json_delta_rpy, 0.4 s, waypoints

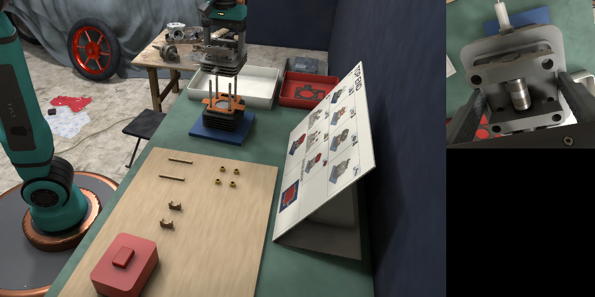R 638 56 1040, 0 0 -100, -91 42 0, 84. Camera 544 -861 1442, 8 77 -63, 100 -10 0

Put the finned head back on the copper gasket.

{"arm": {"position": {"x": 1.1, "y": 9.3, "z": -20.5}, "rotation": {"roll": 0.0, "pitch": 0.1, "yaw": 0.5}, "grip": 0.67}}
